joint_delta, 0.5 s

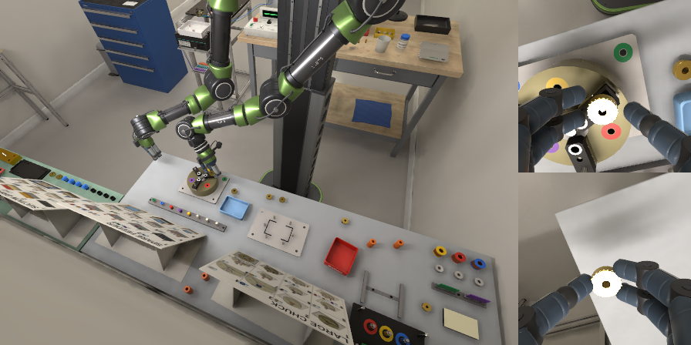R joints 33 5 79 -38 -68 -108, 421 -513 915, 0 0 -100, 8 100 0, 16, tips 0 -18 145, 12 16 146, -12 16 146. L joints -59 31 45 -27 -106 -44, 381 -187 940, 0 -1 -100, 23 97 -1, 32, tips 0 25 146, 12 -24 147, -12 -24 146. Torso joints 838. Base. Camera 798 337 1808, -48 -32 -81, -50 86 -4

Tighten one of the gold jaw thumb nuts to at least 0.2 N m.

R500499501500500500485t500509497i500492497m500491497 L557574369782443950501t500500500i500500500m500500500 B500500500
